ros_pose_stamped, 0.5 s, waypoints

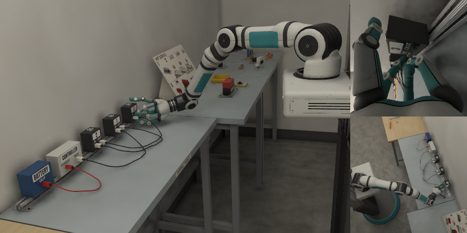R 803 -219 55, 86 49 -16, -43 52 -74, 69, tips 0 -91 146, -10 4 130, 9 13 148, 13 -17 93, -6 -6 145. Base. Camera 178 1300 610, 27 -91 -33, -96 -26 -7
pose: {position: {x: 0.8026, y: -0.2193, z: 0.0551}, orientation: {x: -0.479, y: 0.590, z: -0.104, w: 0.641}}
gripper: {position: 0.0691}
thumb: {thumb_x: 0.0000, thumb_y: -0.0912, thumb_z: 0.1463}
index: {index_x: -0.0097, index_y: 0.0036, index_z: 0.1295}
middle: {middle_x: 0.0086, middle_y: 0.0128, middle_z: 0.1478}
ring: {ring_x: 0.0126, ring_y: -0.0168, ring_z: 0.0928}
little: {little_x: -0.0056, little_y: -0.0062, little_z: 0.1455}
base: {forward: 0.0000, left: 0.0000, turn_left: 0.000}

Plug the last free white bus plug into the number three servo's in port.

pose: {position: {x: 0.8152, y: -0.2193, z: 0.0552}, orientation: {x: -0.479, y: 0.590, z: -0.105, w: 0.641}}
gripper: {position: 0.0542}
index: {index_x: 0.0048, index_y: -0.0040, index_z: 0.1422}
middle: {middle_x: 0.0017, middle_y: 0.0005, middle_z: 0.1403}
ring: {ring_x: 0.0126, ring_y: -0.0167, ring_z: 0.0931}
little: {little_x: 0.0039, little_y: 0.0018, little_z: 0.1383}
base: {forward: -0.0001, left: 0.0000, turn_left: 0.000}
